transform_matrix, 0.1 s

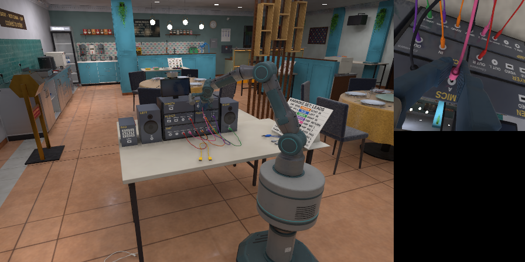R 605 380 1043, 64 7 -77, -12 99 -1, 13. Base. Camera -1019 755 1511, 91 -19 -36, -21 -98 -1
matrix: -0.761 -0.116 0.638 0.605 -0.093 0.993 0.070 0.380 -0.642 -0.006 -0.767 1.043; gripper: 0.013
base: 0.000 0.000 0.000

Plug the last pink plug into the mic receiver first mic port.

matrix: -0.763 -0.108 0.638 0.608 -0.087 0.994 0.064 0.381 -0.641 -0.007 -0.767 1.042; gripper: 0.000
